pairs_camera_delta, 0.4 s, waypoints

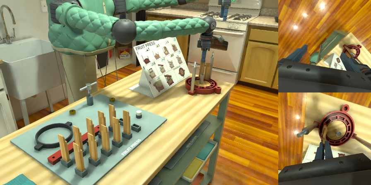R 384 -196 1408, 0 89 46, -17 45 -88, 5. L 553 -495 1543, 0 89 45, -16 45 -88, 110. Base. Camera 615, 0 -89 -45

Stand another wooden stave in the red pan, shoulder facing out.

R: position x=-1 y=+9 z=+5 grip=-5 | L: position x=+0 y=+0 z=+0 rotation rx=+0.0 ry=+0.0 rz=+0.0 | base forward=+0 left=+0 turn_left=+0.0
